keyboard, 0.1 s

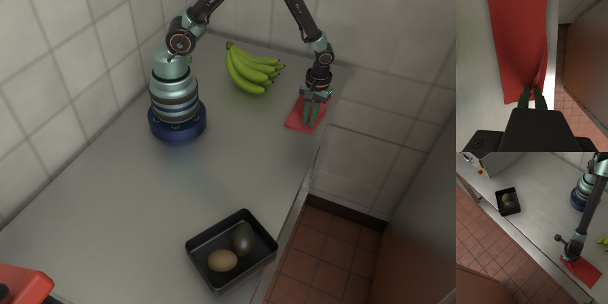R 242 739 815, -1 100 0, 84 1 -55, 10. Camera 759, 0 73 68, 100 0 0

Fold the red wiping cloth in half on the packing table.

> z16
